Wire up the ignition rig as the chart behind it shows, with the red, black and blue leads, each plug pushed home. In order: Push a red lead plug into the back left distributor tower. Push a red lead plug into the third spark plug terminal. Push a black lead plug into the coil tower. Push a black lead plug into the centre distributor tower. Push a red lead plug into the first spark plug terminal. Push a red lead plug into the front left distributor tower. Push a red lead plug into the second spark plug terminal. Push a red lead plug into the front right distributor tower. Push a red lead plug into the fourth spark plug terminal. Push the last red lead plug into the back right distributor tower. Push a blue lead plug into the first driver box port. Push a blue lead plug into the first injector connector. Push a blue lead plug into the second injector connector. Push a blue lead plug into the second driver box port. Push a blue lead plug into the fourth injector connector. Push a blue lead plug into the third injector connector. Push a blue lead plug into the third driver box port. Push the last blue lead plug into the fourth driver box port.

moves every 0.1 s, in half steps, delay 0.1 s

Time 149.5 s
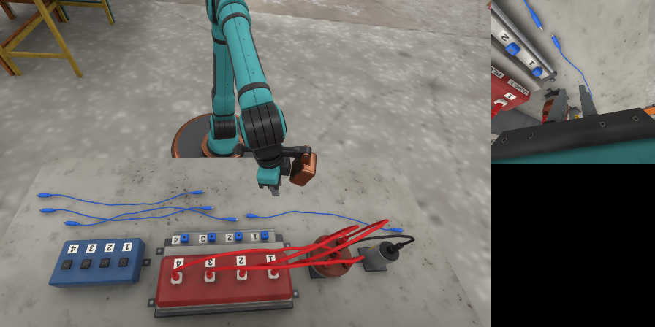C554 R533639333525597494522500597024

R467568487512472577500
R462566480509474576500
R463560479508476572500
R466558483504480562500
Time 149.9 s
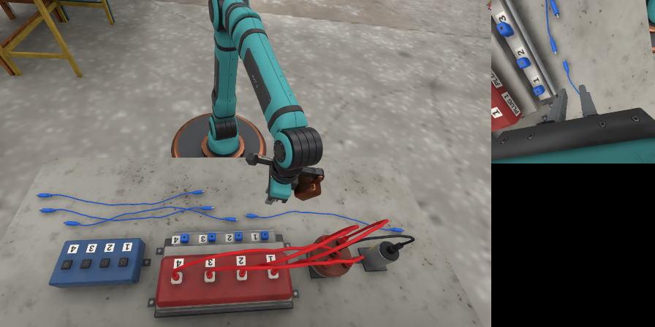C554 R527651331484599501508500600024

R471554488503484546500
R478546491501488532500
R484536496
R490524498
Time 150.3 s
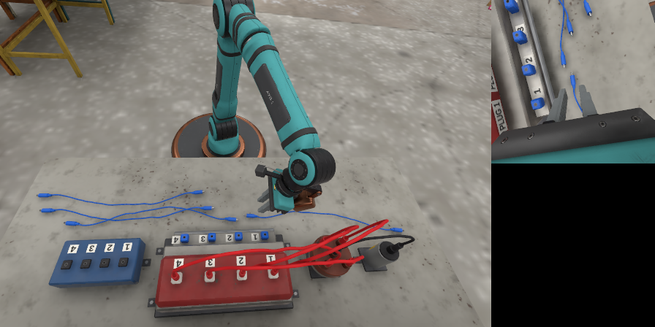C554 R523659329460592501499499600024

hold
hold
R500500502
hold
hold
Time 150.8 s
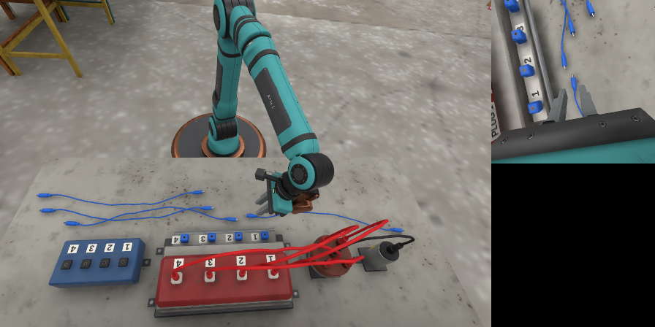C554 R522662329458591500498499600024

hold
hold
hold
R498498500
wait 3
R496514504498502500500
R492530504498504500500
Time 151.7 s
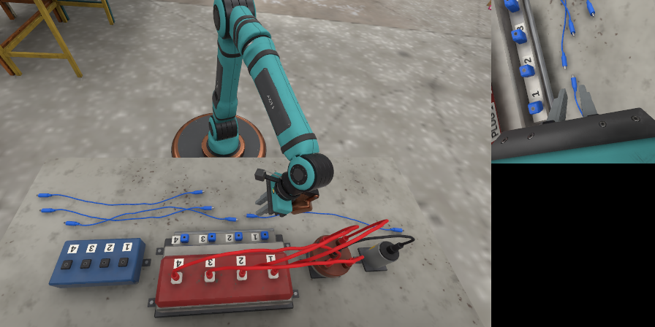C554 R522662329458591500499499600024

R486552504498508502500
R482564502498510502500
R482564502498510500500
R482554502
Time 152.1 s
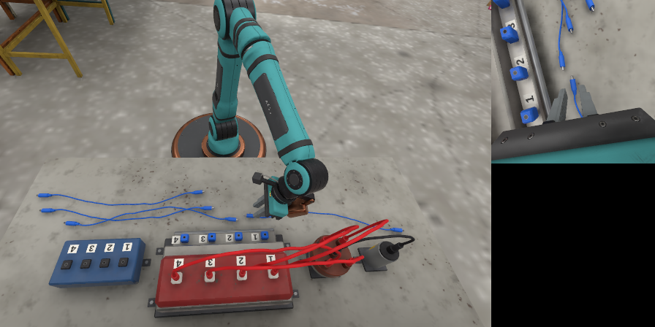C554 R520669329457590501502500600024

R488538502
R492522502
hold
R498502500
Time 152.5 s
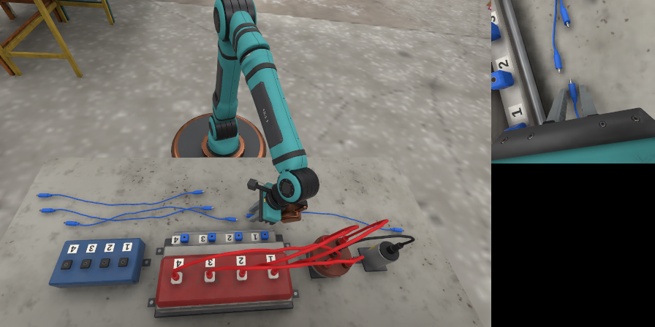C554 R518677329458591502505501600024

hold
hold
R500498502
R500498502500500500476
hold
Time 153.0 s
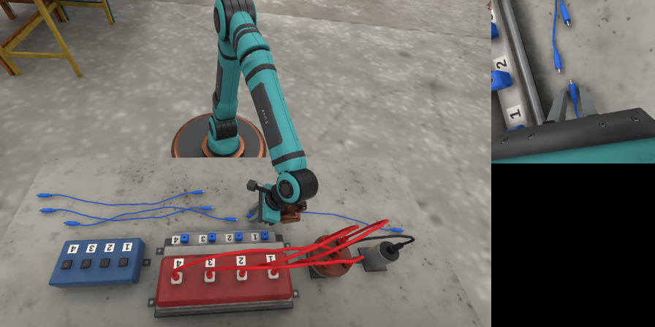C554 R518677329458591501505501600024

hold
hold
R498496504
R495490516
R490480535
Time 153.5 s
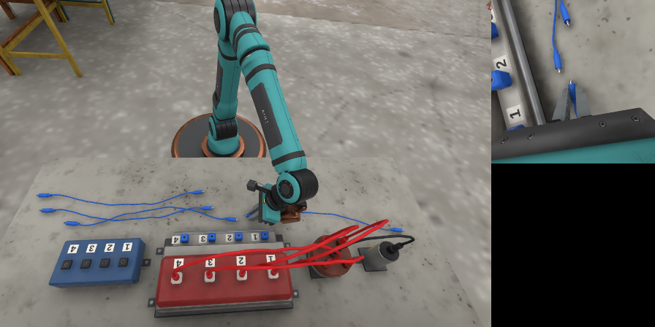C554 R518677329458591502505500600011

R479468561500502498500
R466458584500506494500
R445452601499514486500
R428450608497522474500
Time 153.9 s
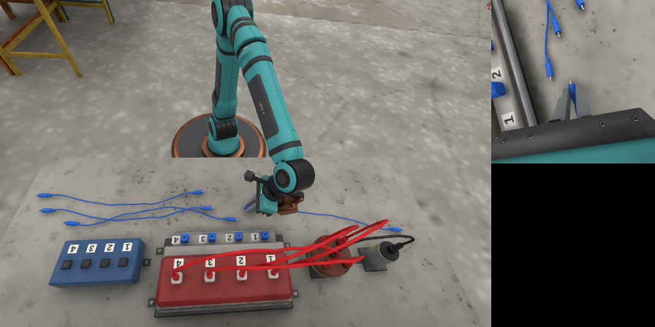C554 R515674337459591502506501600011

R412456607493532464500
R404464601492540459500
R394472587489544455500
R387476573487544456500
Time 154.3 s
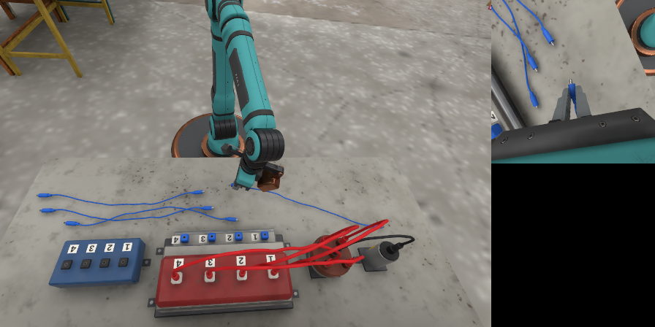C554 R502667353475597504521501598011

R383478556484542457500
R383480541482540460500
R381482522480540463500
R380486505479538466500
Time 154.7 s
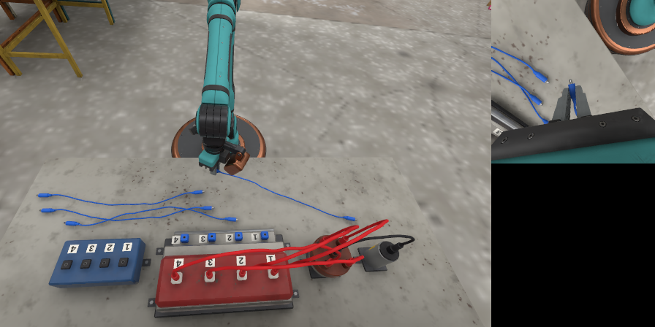C554 R484663363501600499544500590011

R375488490476540465500
R370488471471542466500
R369486453468544466500
R374482432464546468500
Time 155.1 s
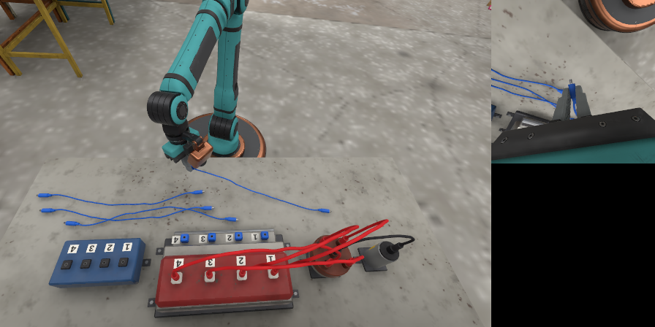C554 R464661363520597484563500578011

R385478413462548467500
R400476396457548470500
R417478381455550473500
R432480369452550475500
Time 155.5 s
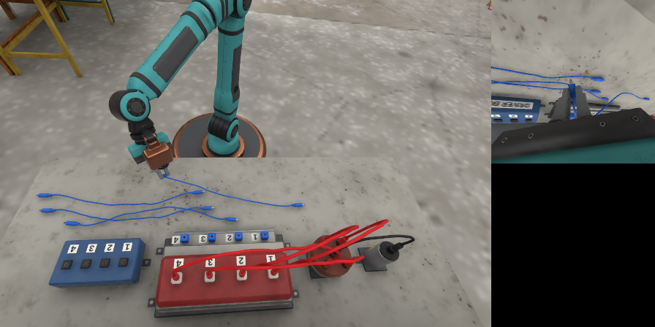C554 R445658350530586459581500559011

R447480360450550478500
R459480353450548480500
R470478348448548483500
R477478344449546487500
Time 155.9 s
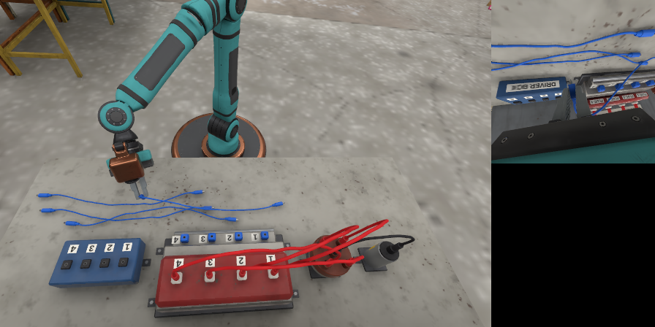C554 R435655328526568431594500535011

R483480349454542492500
R492490358464534496500
R499498376476522498500
R506504400486512498500
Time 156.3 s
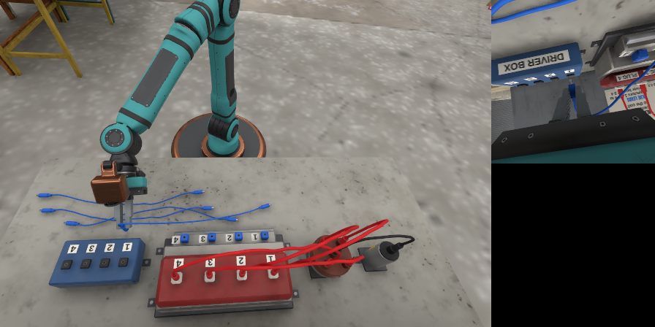C554 R431652304510547412599500512011

R509504424
R510504451496502500500
R510502471
hold
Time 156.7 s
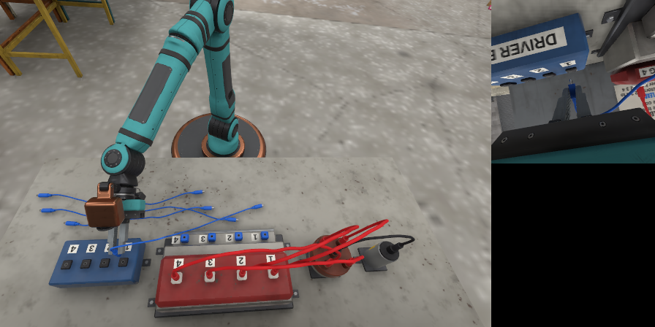C554 R431654290506541409600500506011

hold
R502496500
hold
hold
hold
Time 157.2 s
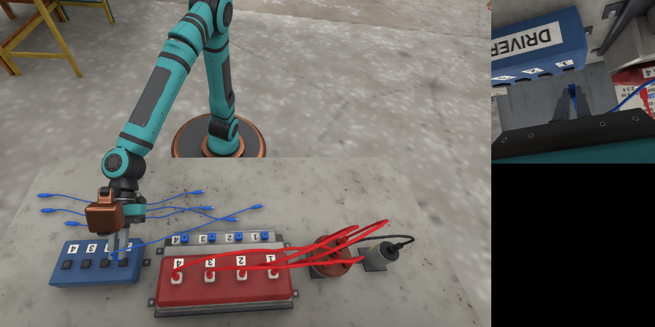C554 R432654288506541409600500506011

R502498502
R502502502
R504506502
R504510502
R502510502498500500500
R502510500
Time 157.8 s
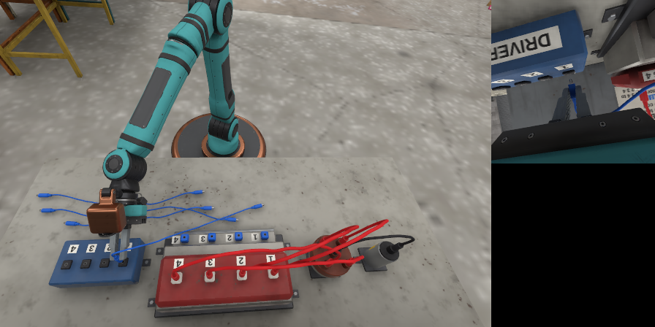C554 R432655288506541409600500506011

R502512500
R502512502
R502512502
R502512502
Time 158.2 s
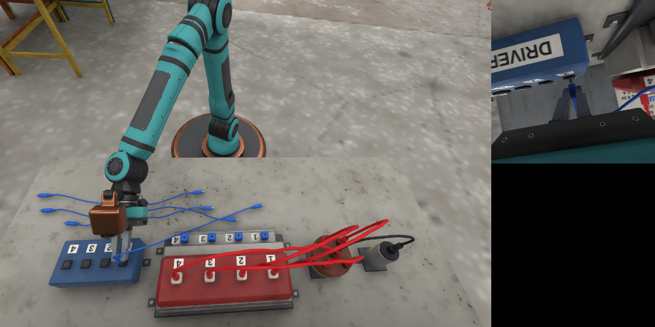C554 R432657288506540409600500506011

R502514502
R502518502
R502520502
R502522502
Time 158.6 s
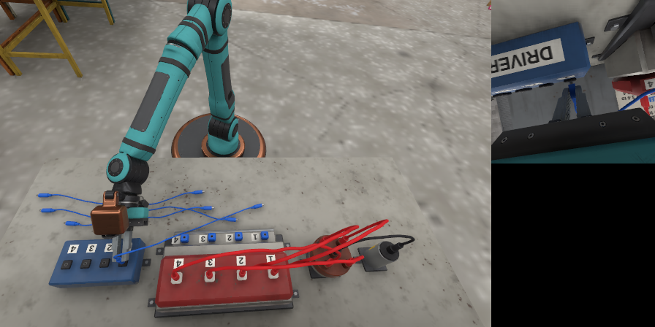C554 R432659288506539408600500506011

R502522502
R502518502
R500498502500500500500
R502498502504500500500
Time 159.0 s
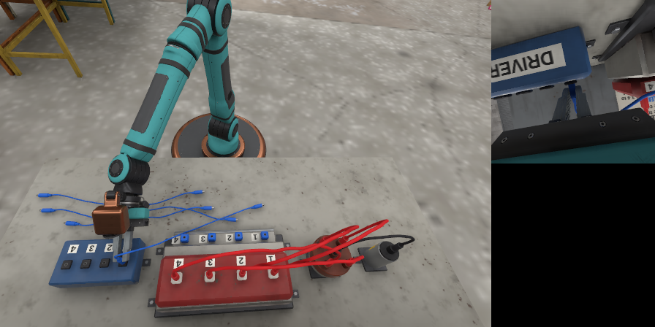C554 R432660288506538408600500506011

hold
hold
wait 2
R502498502502500500500
hold
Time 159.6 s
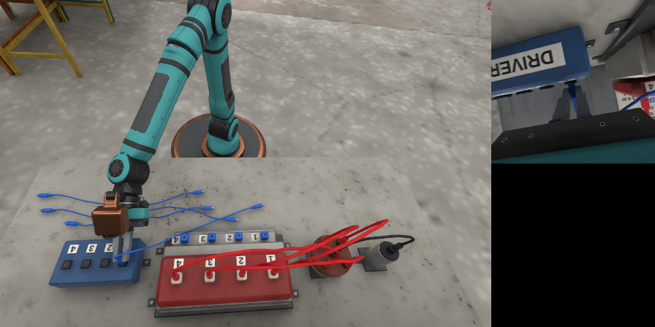C554 R432660288505539408600500506011

R502500502
R502502502
hold
hold
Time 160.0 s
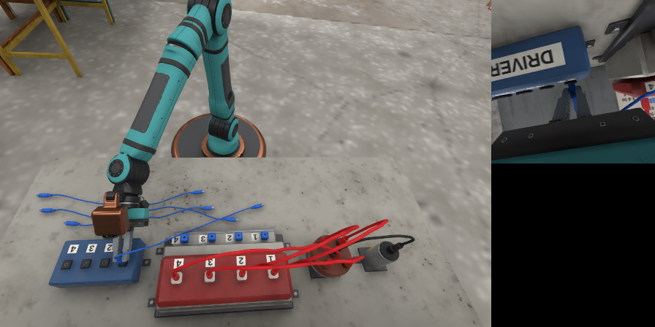C554 R432660288505540408600501506011

hold
R500496502500500500500
hold
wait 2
R502496502500500500514
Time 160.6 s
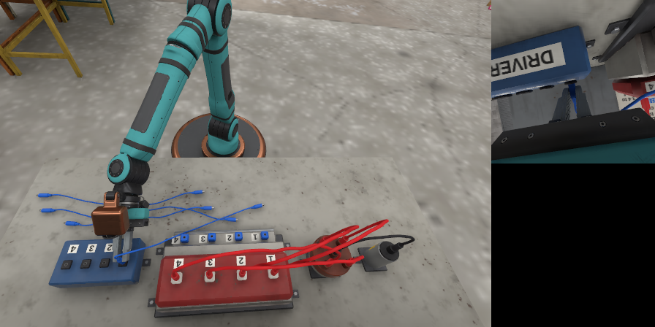C554 R432660288505540408600500506011

R502496502500500500513
hold
hold
R500496508
R499492522
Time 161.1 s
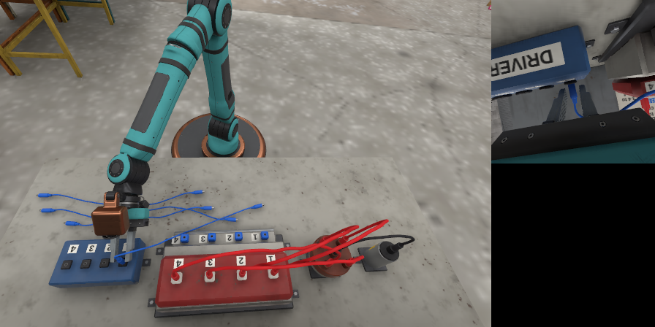C554 R433660288505540408600500506024

R497484544
R498470572
R498456596502498500500
R501448620504498498500
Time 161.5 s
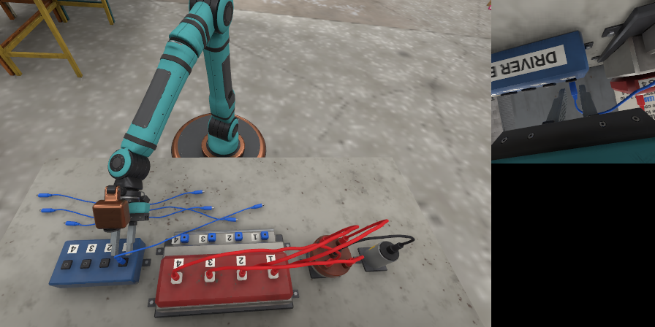C554 R432658293505540408600500506024

R510446623512500499500
R523458604522500501500
R535470577532500502500
R540482557538500503500
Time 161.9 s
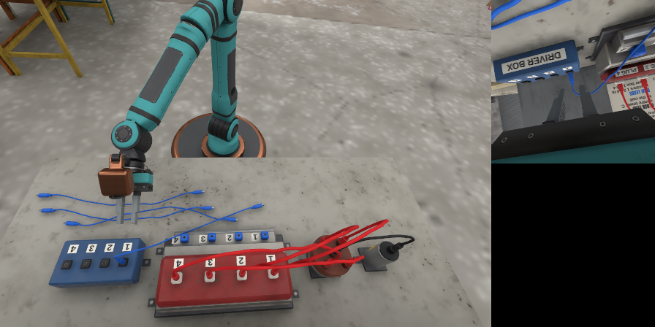C554 R433650311506544410600500507024

R547486547544500503500
R553486544548500503500
R559488544552500504500
R567492543560500504500
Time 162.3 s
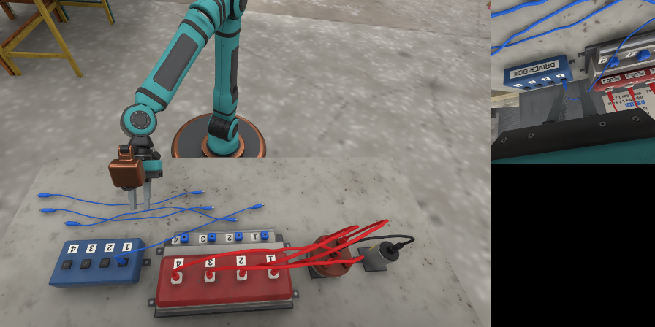C554 R441648319506563422600499507024

R577492546568500505500
R585492544576506506500
R589490543578514504500
R588490536576526501500
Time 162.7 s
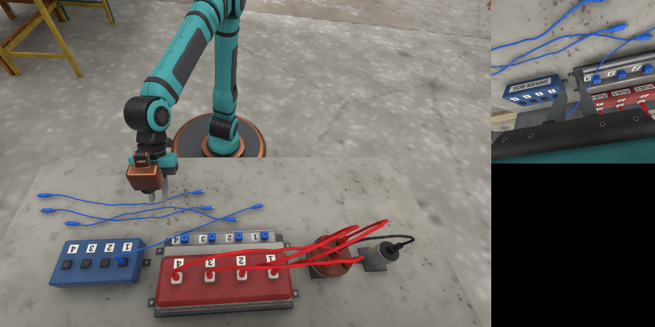C554 R453647326504586449600499507024

R585488532572538497500
R586490527568546495500
R587490522568550491500
R589492518565550485500
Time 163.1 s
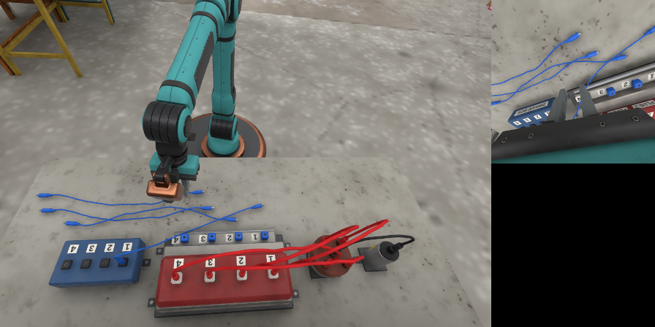C554 R466645331499599486599499489024

R588492514563550480500
R592492513560552476500
R597492511556556472500
R608492508542562476500
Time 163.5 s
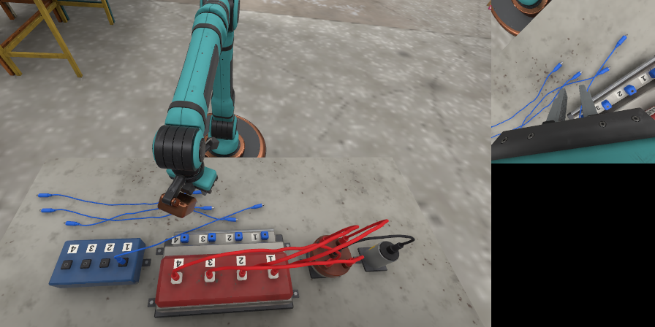C554 R480645334508598520592500461024

R617492504526568482500
R624494501514572489500
R628498498505574493500
R622508494501572496500
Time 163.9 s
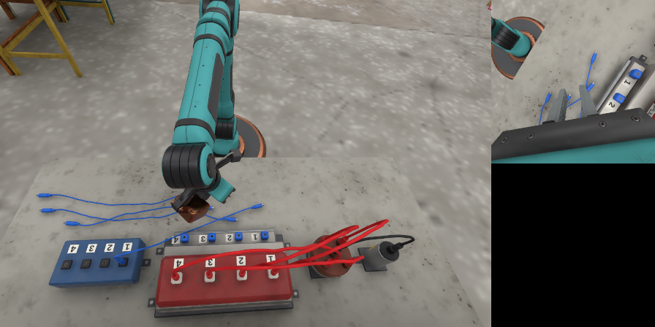C554 R498644334528591530572501431024

R611520492500564497500
R592530493498550496500
R571538496499534497500
R547536500499520497500
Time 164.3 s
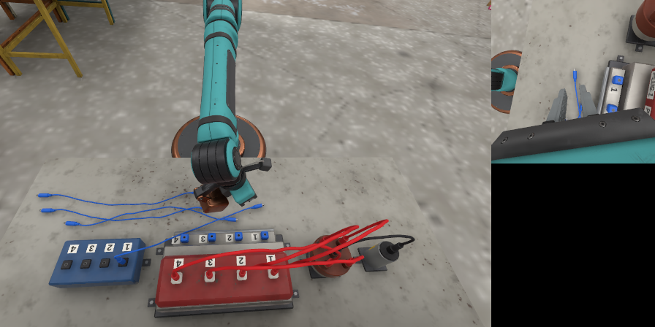C554 R515646333537591519543502410024

R528530501499510497500
R513518501
R506508502
hold
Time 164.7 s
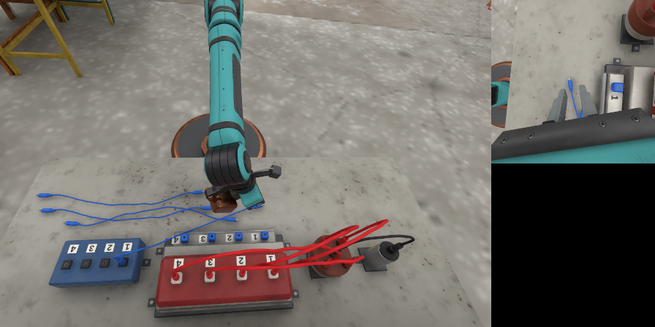C554 R521652333540590516535501406024

hold
hold
R500514506500502500500
R500534513500504500500
R500560517500506500500
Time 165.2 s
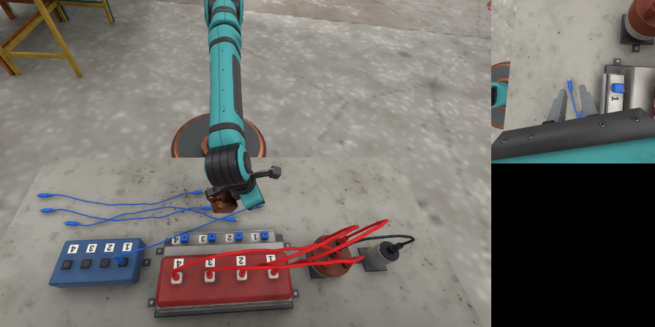C554 R522653333540590515534501406024

R503578522497508501500
R507586522497508501500
R509586522497508501500
R511574518
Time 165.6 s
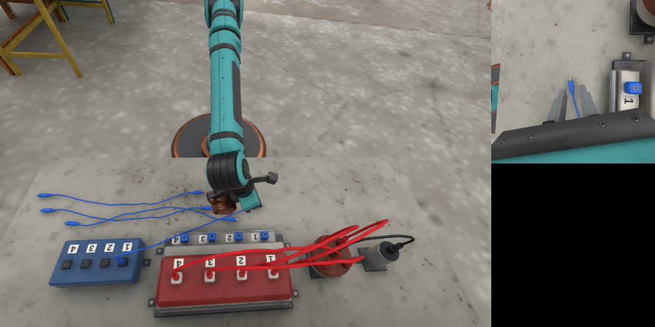C554 R522664335540590514531501405024

R510560514
R508542509
R507526506
R503514505
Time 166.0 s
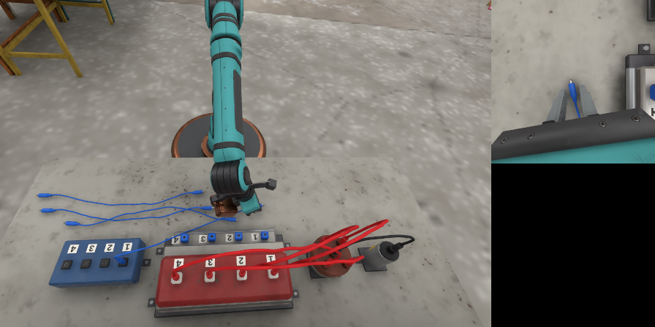C554 R524675338540591512529500404024

hold
hold
hold
R499498502500502500476
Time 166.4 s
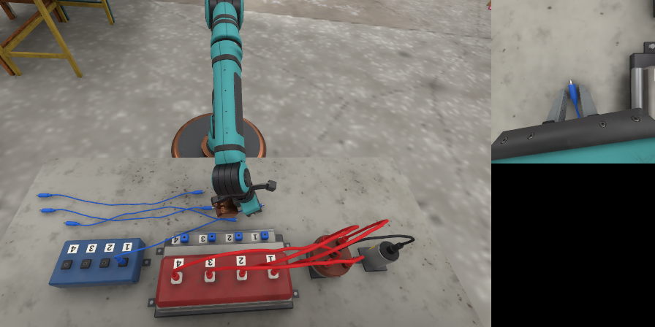C554 R524677338540591512529500404024

hold
hold
hold
R502494501
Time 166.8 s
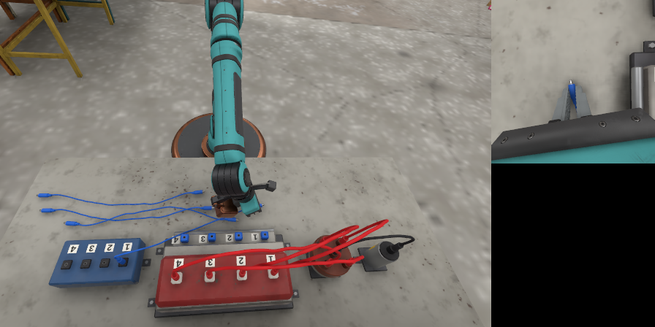C554 R524677338541591512528500404012

R502480501
R503460497499498502500
R504442493496496515500
R508430488489492530500
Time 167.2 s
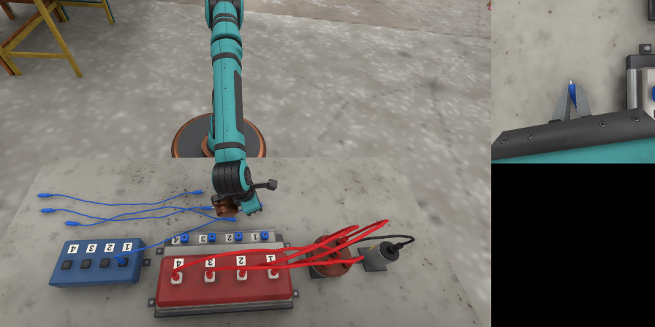C554 R524674337540591512528500404012

R511430484483488551500
R514434481475484566500
R515442473471482577500
R516448467467480580500
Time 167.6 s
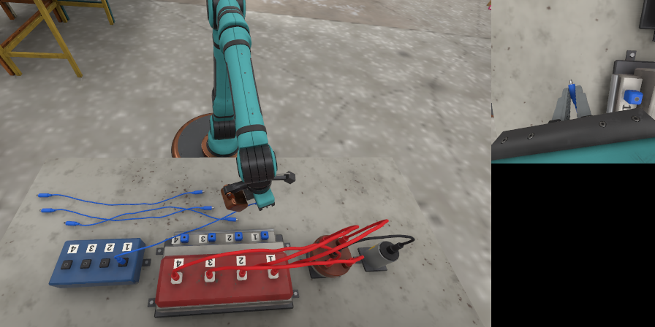C554 R525664335513599505535500406012

R515452461465480581500
R516456457462480580500
R515458452458480578500
R516462448456480577500
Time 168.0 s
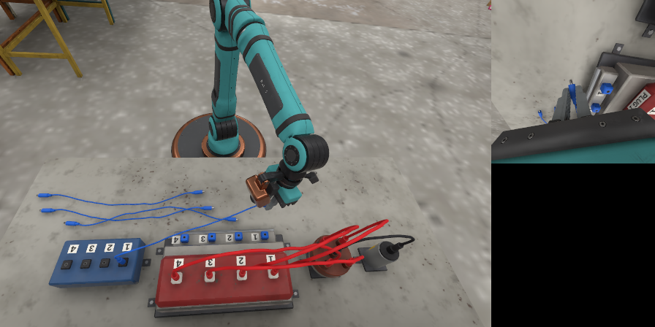C554 R528656328469594485545501411012

R512468446454480575500
R510474441455480573500
R504482442455480569500
R496490443460482560500
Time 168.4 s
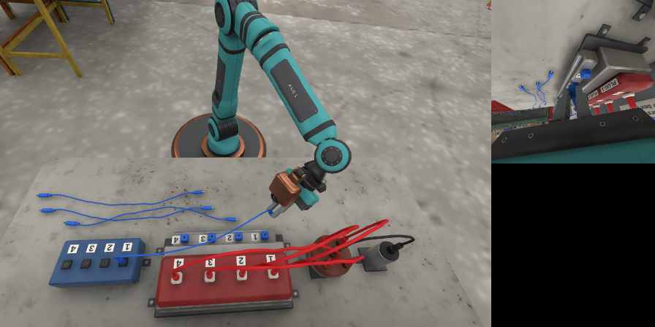C554 R530651319438568460554500416012

R485500447467486546500
R476506451479492529500
R474508464488496516500
R477508478
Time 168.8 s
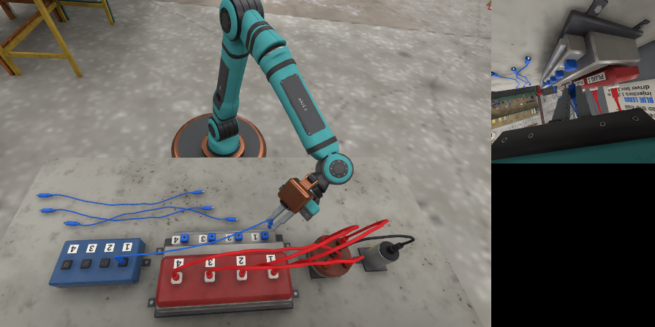C554 R528651310428543446560500420012

R484504491
hold
hold
hold
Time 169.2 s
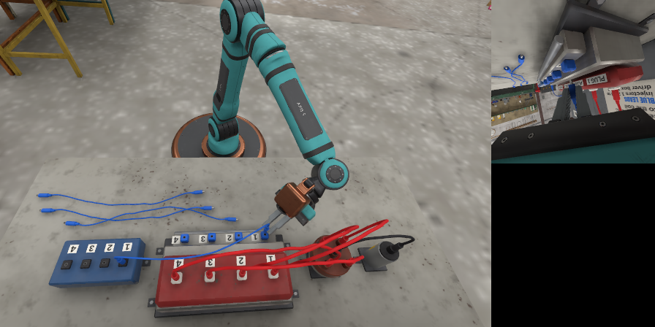C554 R525652308427541445560500420012

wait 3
R502502501
R503504502
R503508502
R502508501
R502508501501500498500
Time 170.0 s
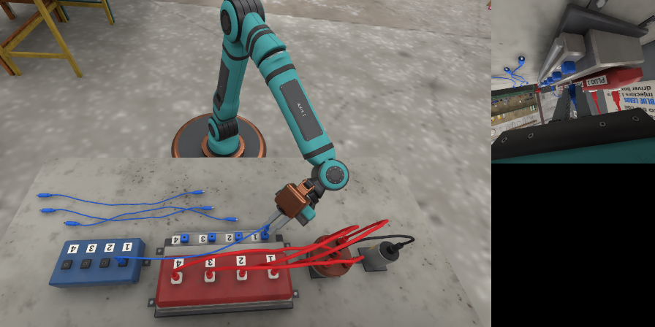C554 R526653308427541445560500420012

R502508501
R500510503
R499512502
R499512502
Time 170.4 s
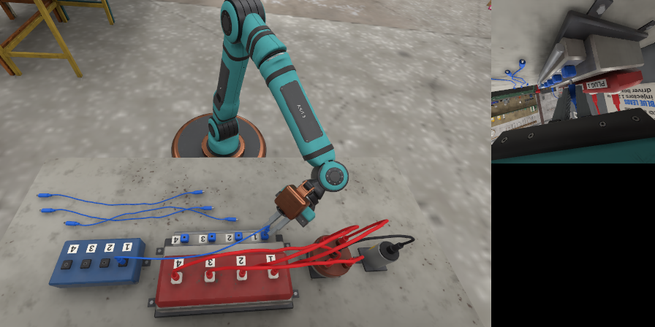C554 R526655308427542445560500420012

R497512500
R499514502
R499514502
R500516503
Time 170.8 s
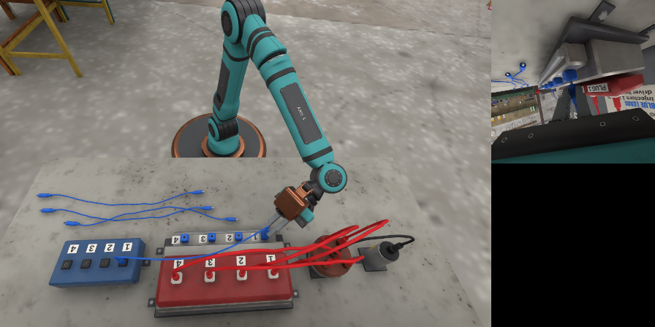C554 R526657308427541445560500420012

R500520503
R500522503
R500520500
R499498502501500498500
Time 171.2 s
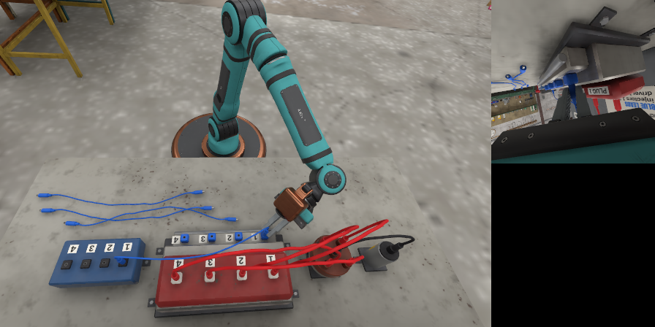C554 R526658308427540445560500420012

R500498500
hold
hold
hold
